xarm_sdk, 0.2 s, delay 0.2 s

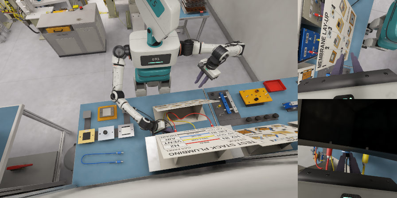R 572 89 60, 16 78 -60, 4 -61 -79, 14. L 316 274 298, 5 -12 -99, -91 -41 0, 28. Base. Camera 795 -100 1060, -46 3 -89, 9 100 -1
right.set_servo_cartesian([571.9, 88.8, 59.7, -127.2, -7.5, -5.8])
right.set_gripper_position(96)
left.set_servo_cartesian([316.4, 274.4, 297.7, 179.9, -7.7, -65.7])
left.set_gripper_position(187)
base.move(0.0, 0.0, 0.0)

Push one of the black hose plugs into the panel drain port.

right.set_servo_cartesian([583.7, 89.7, 58.8, -127.2, -7.7, -6.0])
right.set_gripper_position(2)
left.set_servo_cartesian([317.0, 274.8, 297.4, 179.9, -7.7, -65.7])
base.move(-0.1, 0.0, 0.0)
